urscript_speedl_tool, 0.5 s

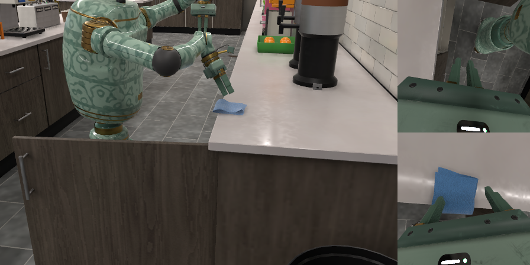R 113 425 1453, 47 84 -26, 16 -37 -92, 89. L 20 259 1860, -4 96 -29, -99 1 15, 14. Camera 1366, 0 38 93, 100 -1 0

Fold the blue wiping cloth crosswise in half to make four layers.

speedl(in_tool([0.071, 0.024, 0.060, 0.32, -0.27, 0.60]), a=5) # right
rq_move(24) # right
speedl(in_tool([0.000, 0.000, 0.000, 0.00, 0.00, 0.00]), a=5) # left
rq_move(222) # left
